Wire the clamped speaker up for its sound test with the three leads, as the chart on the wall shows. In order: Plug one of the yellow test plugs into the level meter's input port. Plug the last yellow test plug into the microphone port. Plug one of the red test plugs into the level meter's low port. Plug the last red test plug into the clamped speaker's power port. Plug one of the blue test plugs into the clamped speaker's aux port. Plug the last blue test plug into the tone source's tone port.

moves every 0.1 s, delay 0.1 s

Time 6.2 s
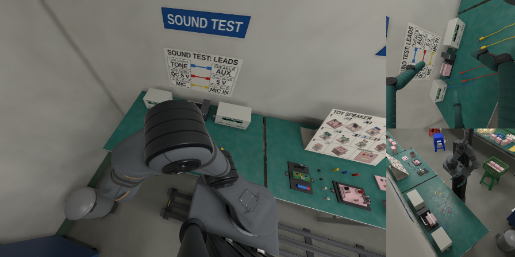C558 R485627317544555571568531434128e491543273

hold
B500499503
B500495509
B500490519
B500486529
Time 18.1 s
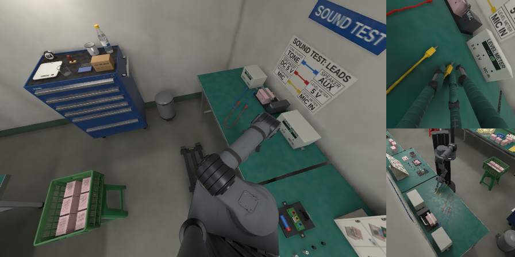C558 R607706357564550559537413534027e570611322

R501503501499501501500
hold
hold
hold
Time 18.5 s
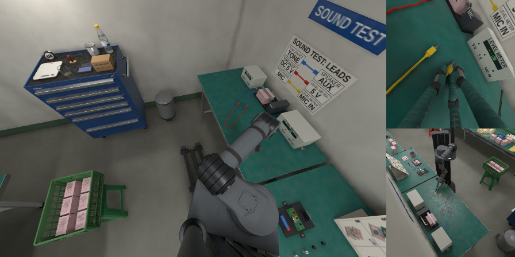C558 R607706358564551558537414534018e569611323

hold
hold
hold
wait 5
R501495500
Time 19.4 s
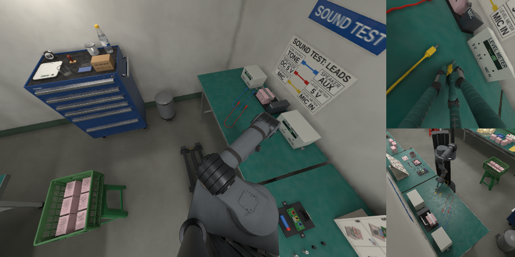C558 R608706358564551558537414534017e569612323

R503489500
R510481498500503500500
R518477493500507500500
R528482488500511500500
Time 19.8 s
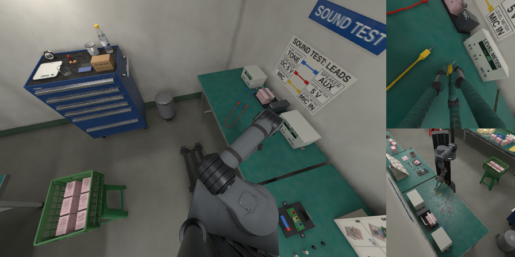C558 R610701357566551556539414533017e570607323

R537491483500515500500
R542495482500517499500
R542495483500517499500
R540494484500517500500
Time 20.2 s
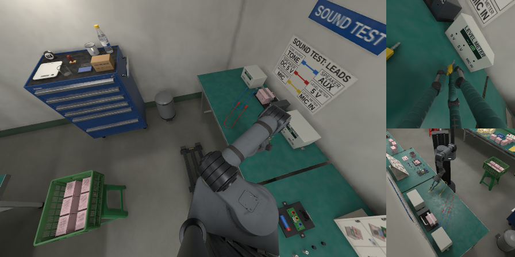C558 R626696350576550541544414524017e572601322

R539495486500516500500
R538498492500512500500
R535501498500507500500
R526502502500503500500
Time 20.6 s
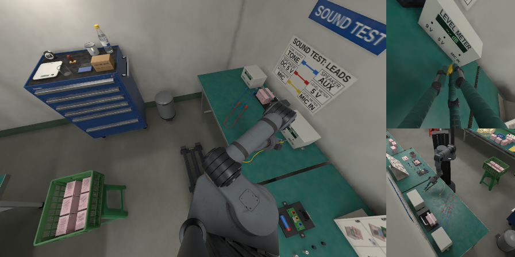C558 R643695345583550524548414514017e577599324

R516501502
R508500502
R503500502
hold
